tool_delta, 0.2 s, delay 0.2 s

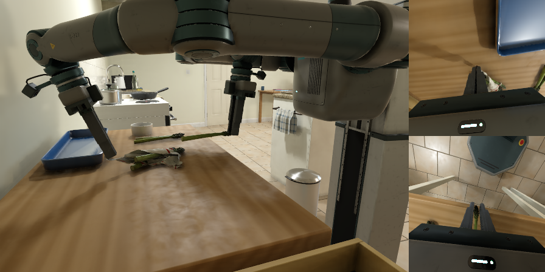R 94 183 795, -14 99 -4, 35 1 -93, 17. L -235 178 566, 33 94 10, -30 0 95, 2. Base. Camera 235, 0 24 97, 100 2 0

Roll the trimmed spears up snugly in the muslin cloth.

R486445502500500506498 L500500500500500500501
